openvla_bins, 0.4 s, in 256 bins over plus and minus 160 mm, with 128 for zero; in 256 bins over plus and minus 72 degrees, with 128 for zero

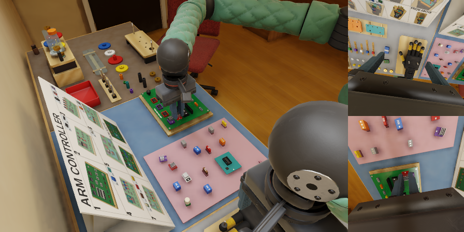R 12 -8 795, 6 70 71, -84 42 -34, 13. L 143 177 371, 6 71 71, -46 -61 65, 110. Camera 628, -6 -70 -71

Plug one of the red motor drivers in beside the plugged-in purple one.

98 113 159 129 131 130 17 128 128 128 128 128 128 255
